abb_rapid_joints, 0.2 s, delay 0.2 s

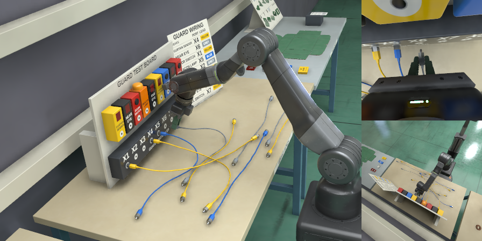R joints 10 46 65 5 48 -13, 718 -162 85, 37 0 -93, 1 -100 0, 15. Torso joints 380. Base. Camera -36 1201 914, 42 -78 -46, -90 -42 -10
MoveAbsJ [9.6,46.2,64.7,5.0,47.6,-12.6], vmax, fine, tool0;
g_MoveTo 15.4;
Set_torso [380.3];
Set_base [0.0,0.0,0.0];

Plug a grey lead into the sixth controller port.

MoveAbsJ [9.2,47.9,61.5,4.6,49.8,-11.8], vmax, fine, tool0;
g_MoveTo 0.3;
